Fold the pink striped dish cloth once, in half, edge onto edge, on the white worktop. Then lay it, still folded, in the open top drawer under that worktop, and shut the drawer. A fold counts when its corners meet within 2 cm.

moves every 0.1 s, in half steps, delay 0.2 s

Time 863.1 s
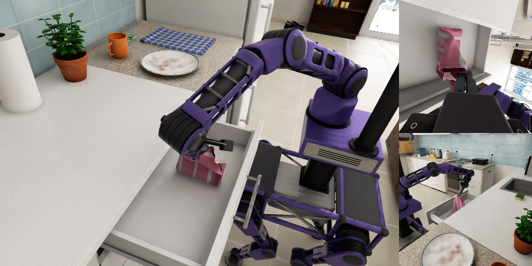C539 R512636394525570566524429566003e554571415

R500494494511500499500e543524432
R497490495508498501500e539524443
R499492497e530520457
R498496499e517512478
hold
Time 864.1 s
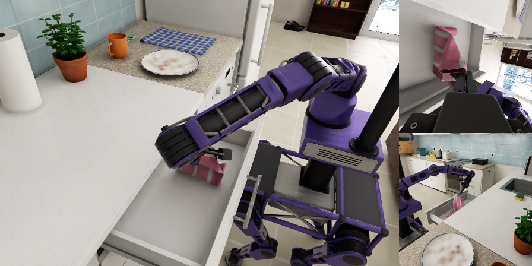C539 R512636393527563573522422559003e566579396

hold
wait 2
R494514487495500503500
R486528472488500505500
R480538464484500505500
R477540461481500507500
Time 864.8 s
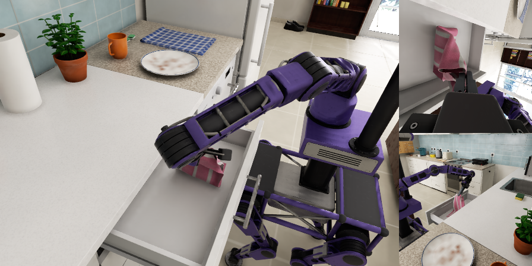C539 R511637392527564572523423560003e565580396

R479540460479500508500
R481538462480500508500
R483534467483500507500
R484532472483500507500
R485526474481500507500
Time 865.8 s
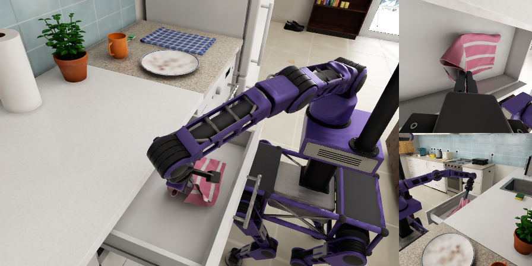C539 R502655374518586548530449580003e560589398

hold
hold
R500500500
hold
hold
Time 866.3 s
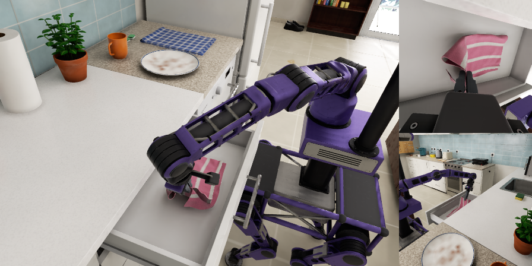C539 R502657373516588544531453583003e560588398

hold
hold
hold
hold
hold
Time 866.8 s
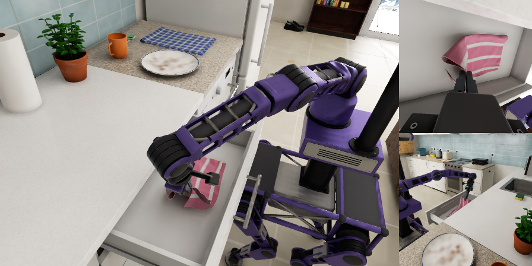C539 R502657373516588544531453582003e560588398

R499504497496494499500
R496510494494490498500
R494512492494488498500
R494512494493488496500
R494510494493488496500
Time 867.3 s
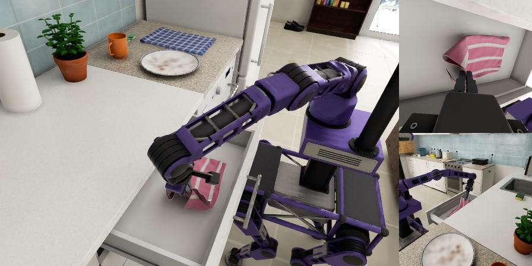C539 R501658372516589543528454585003e561588398

R494512492492486498500
R495512490492486498500
R494510492492488498500
R494512494492488498500
R494510492492486498500
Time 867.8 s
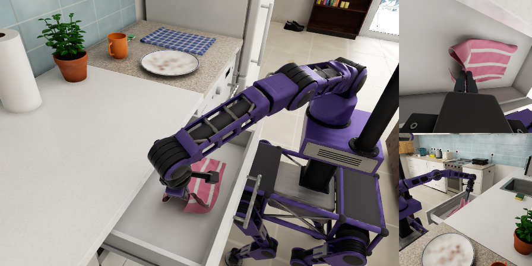C539 R500661370513591539516459590003e560588398

R494510492493486496500
R494512492493488496500
R494512494492490498500
R496510494494490498500
R497504497496494499500
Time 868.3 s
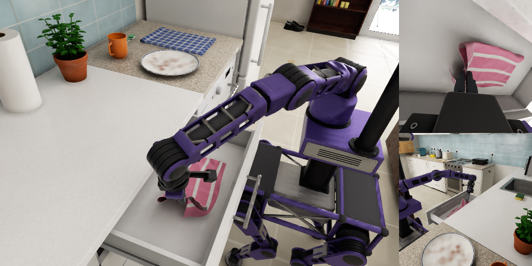C539 R498664368512593534503465594003e559588399

R498502499498498499500
R500500500
hold
hold
R499502502496500501500
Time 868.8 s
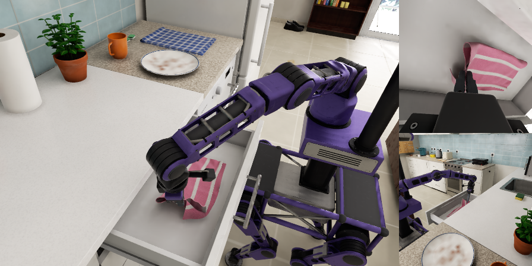C539 R498665367512594532499468595003e559588400

R497506503491500501500
R497506503489500503500
R497508501488500505500
R497506503490500505500
R495508503490502505500
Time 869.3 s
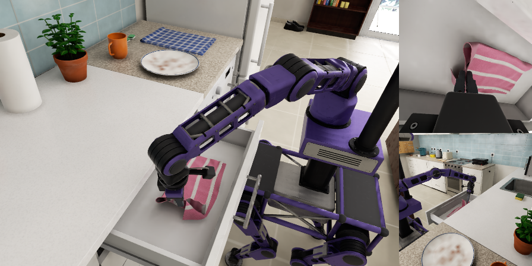C539 R497667368510596526499474597003e559583401

R494508504488502505500
R492506506488504505500
R491506508490504505500
R492506506490504505500
R492506506488504505500
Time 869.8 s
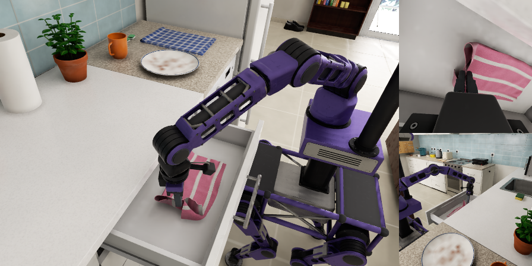C539 R495669369506599516503484599003e560575404

R490508505488504505500
R489508507491504503500
R491506508491504503500
R492506506490504505500
R492506504490504505500
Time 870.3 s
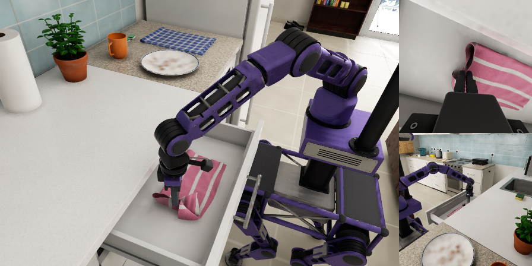C539 R493671371503600506507494600003e560570408

R495504503
hold
hold
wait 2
R500504506496498501500
R498510512492496504500
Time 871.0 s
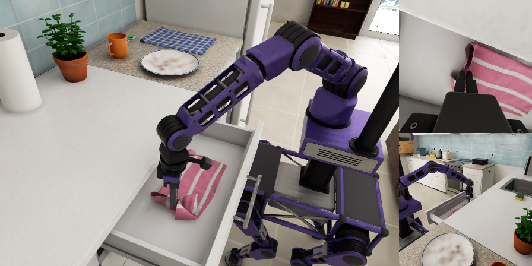C539 R492672372500600501509499600003e560567411

R498512514491496503500
R496512511491494503500
R494510500
R492510487497498501500
R491510476503498499500
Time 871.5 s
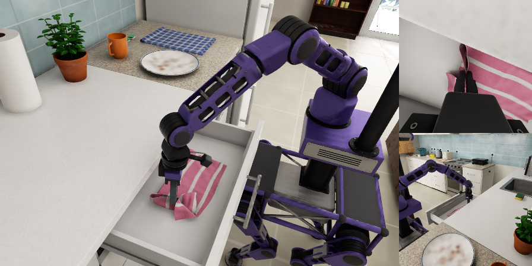C539 R491674374498600494505506600003e559564414

R491506474505500497500
R495504477507504498500
R495500484509506499500
R496500486509506497500
R498502487509508497500
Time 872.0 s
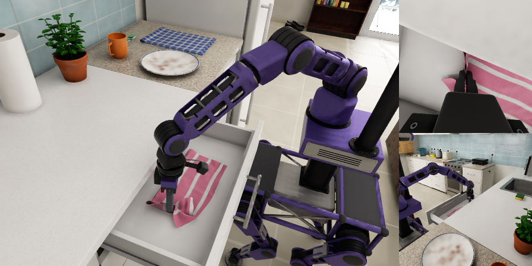C539 R489676369499600497506503600003e557571411

R498500487509508497500
R498500487509506497500
R497502489509506497500
R497500489508506496500
R498500493505504497500
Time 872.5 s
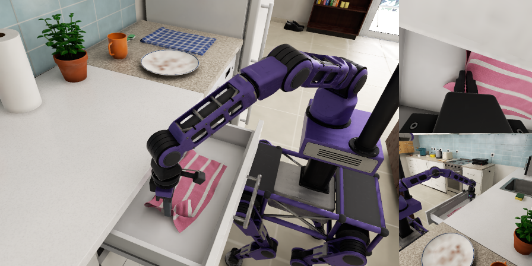C539 R489676366502600506512494599003e557580406

hold
hold
hold
hold
R500500500500500500529
hold
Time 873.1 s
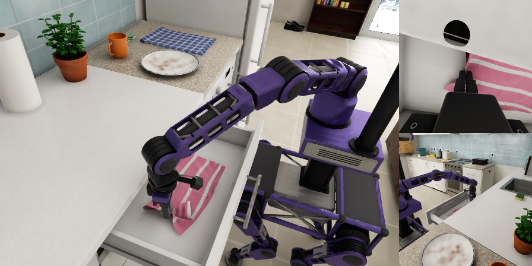C539 R488676364504599510515490598003e556586404

hold
hold
hold
R502500492497498503500
R503500484494496506500
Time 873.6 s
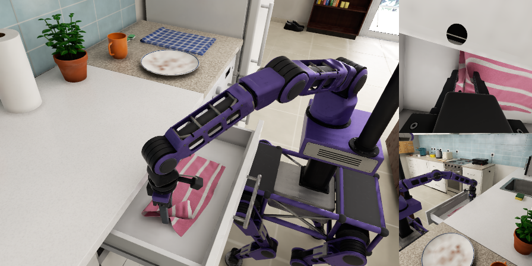C539 R488676364504599510515490598032e556586404

R502500480491496508500
R501502477491496510500
R502502473491496510500
R504500468494496506500
R505500464496498505500
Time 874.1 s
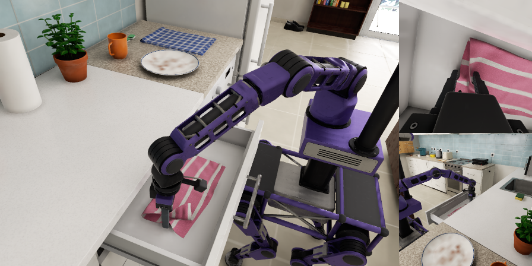C539 R489676360498600504512496599032e558581403

R508500461498498506500
R508492467498500506500
R507478477498506506500
R506452500499514502500
R507430519498520499500
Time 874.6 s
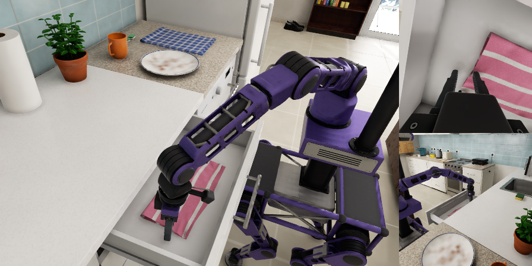C539 R491676351493600500510501599032e561581400

R505432523498520499500
R505450518499514497500
R503476511499508497500
R500490506
hold
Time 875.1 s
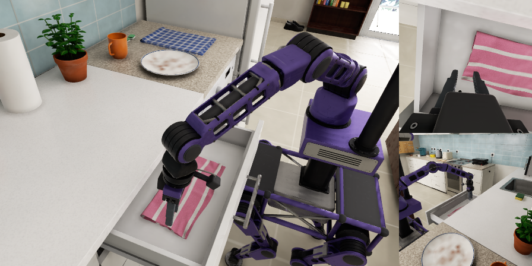C539 R492661353492600500525502597032e565570403

hold
R508500521501500498500
R519498546501502498500
R529494572501504498500e526438525
R538496590501504496500
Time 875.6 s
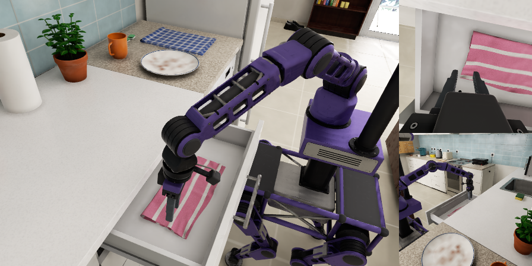C539 R493660356493600500526502596032e565567404

R542496599499504496500
R541494601499504496500
R541494601502504494500
R541496601502506494500
R541496601501506496500
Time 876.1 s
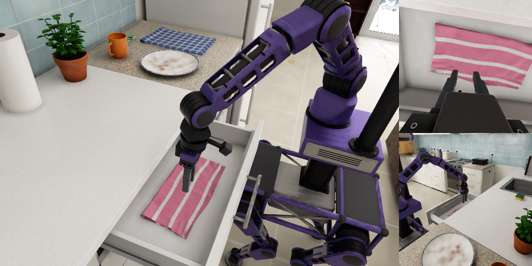C539 R503658380496600500530502595032e573549415

R540496597501504496500
R533496580501504496500
R524498556501502496500
R512500529
R503500509
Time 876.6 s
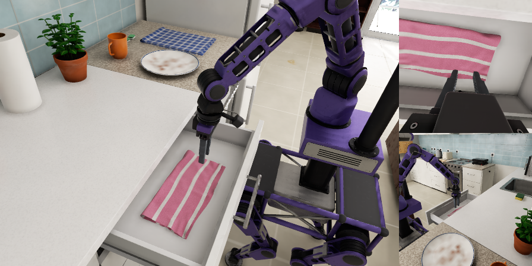C539 R513657406499600500534500594032e578537428

hold
hold
R506480496
R516456490499502502500
R529430482501502504500
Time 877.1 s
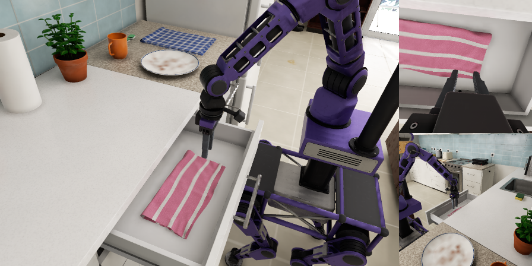C539 R515657410500600501534499594032e579536429

R540420473503500505500
R555432461503500509500
R563456453505500512500
R544478468503500509500
Re507494511
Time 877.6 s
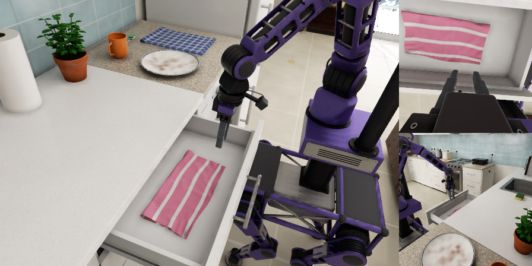C539 R525639402493600502535500594032e594528433

Re489498515
Re486500517
R506500496502500501497e493500515
R534498473504500508500e517494505
R559496452506500514500e535488501
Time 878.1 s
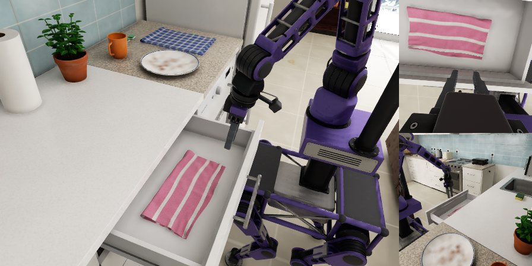C539 R529637399490599503535500594032e598525437

R546496462e522492505
R514500488e499498510
Re489500513
R500500500500500500500
R503500497499500502497e492500512
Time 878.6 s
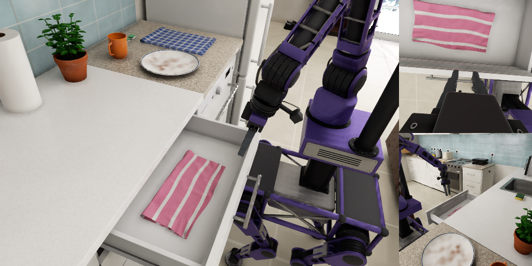C539 R538637393484598506535500594029e601524438

R531500474502500507500e505496504
R559500452506500514500e518496491
R575512436508500520500e516502476
R570528438508500521500
R556554444507500519500
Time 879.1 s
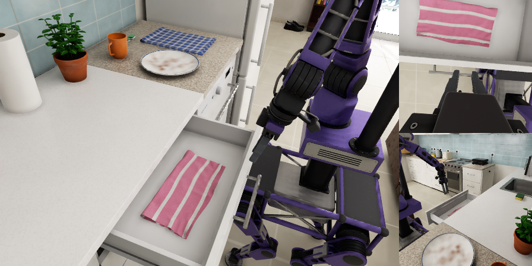C539 R547637385476597509535500594026e602523439

R538578453504500514500
R517594466501502509500
R503600476502500507500
R496600480502500507500
R493594483502500507500
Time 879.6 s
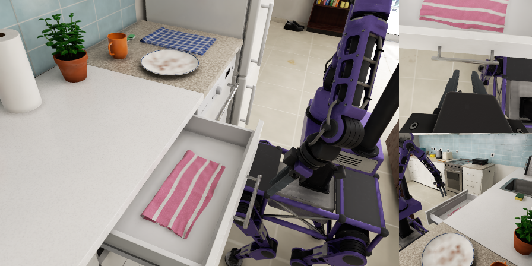C539 R558656373463592514536500593026e598530422

R481566494
R468532507499500502500
R477510507499500502500
hold
R500500500
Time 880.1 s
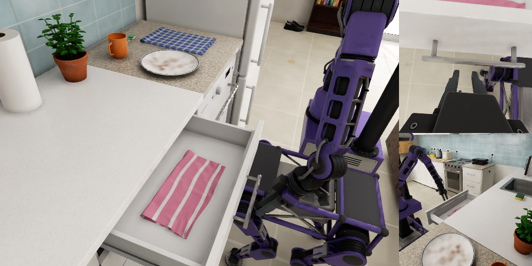C539 R553674372459590516536500593026e592542407

hold
R499500502
R487500506
R472500514
R458500518500498500500
R449500522
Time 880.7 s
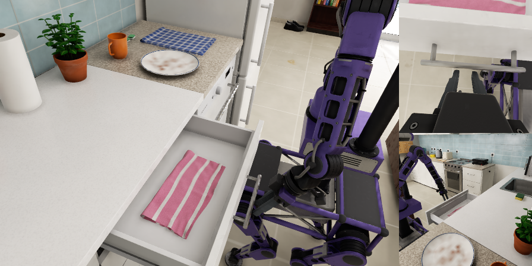C539 R551674372459590516535500594026e592542407

R430500530
R421500531
R418498533
R418498533
R420498533
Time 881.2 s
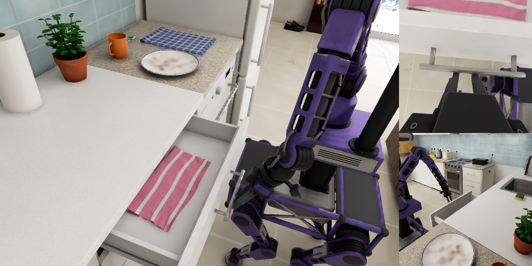C539 R535674378459590515534500594026e586543410

R420498533
R418498533
R418498535
R418498535
R420498533e457518528
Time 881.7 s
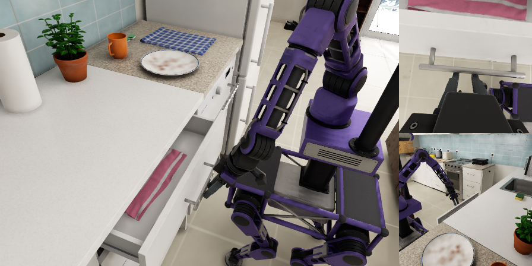C539 R514675386459590515534500594026e576546416

R418498533
R420498533
R432496529
R449496522
R471498512
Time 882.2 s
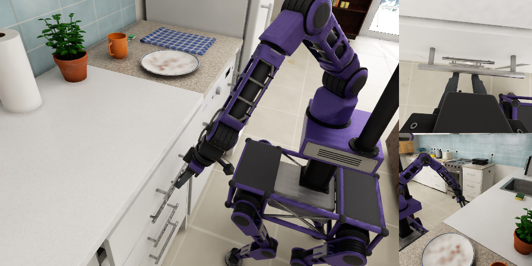C539 R493675394459590515534500594026e565551423

hold
R498498499
hold
hold
hold
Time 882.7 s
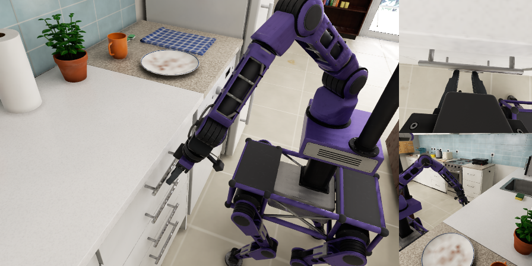C539 R488674396459590515535500594026e561553425

hold
R497500501
R495500503
R491500503
R489500503
R490500505
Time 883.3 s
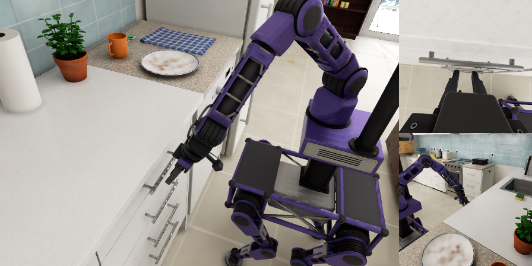C539 R487674396459590515534500594026e561553425

R490500505
R488500505
R489500503
R490500505
R486500506
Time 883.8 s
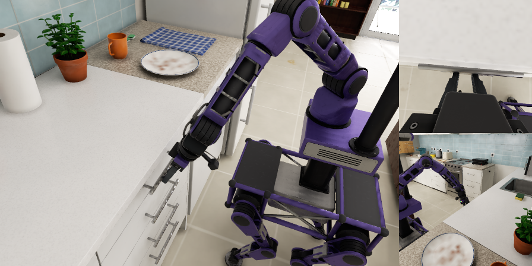C539 R484674397459590515534500594026e560554426

R500500500500500500500
hold
hold
hold
hold
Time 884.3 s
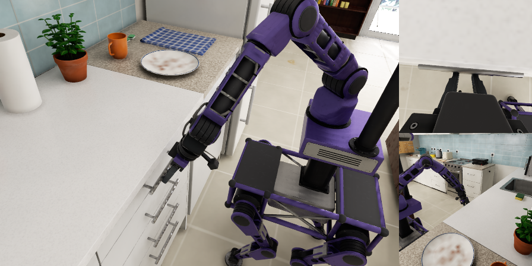C539 R484674397460590515534500594026e560554427

hold
R519494493501500503507
R540484486501500503524
R562470478500500500500
R575458476501502498524
R577442476
R568432486500500500517
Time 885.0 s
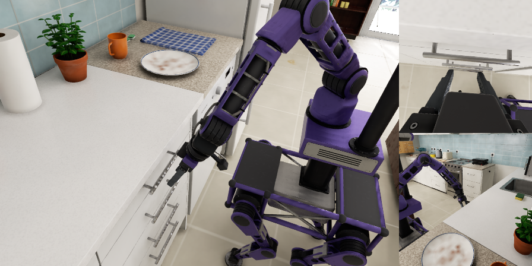C539 R492671395459590515534500594050e565549424

R551438493
R533456496
R515478499
hold
hold
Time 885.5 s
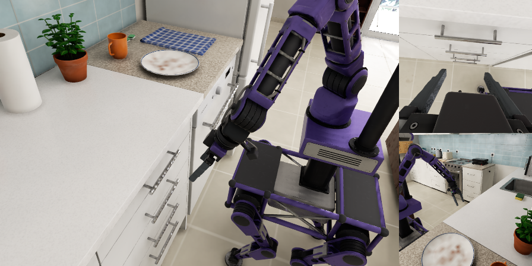C539 R508656391458590515535500594080e579537427

hold
R500500500
hold
hold
hold
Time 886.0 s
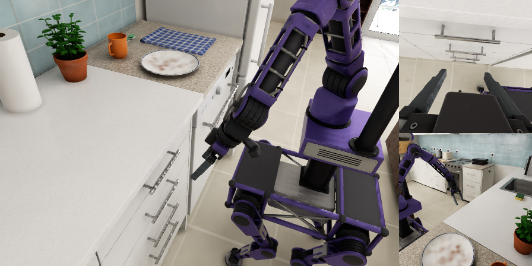C539 R509655391459590515535500594080e579537428

hold
hold
hold
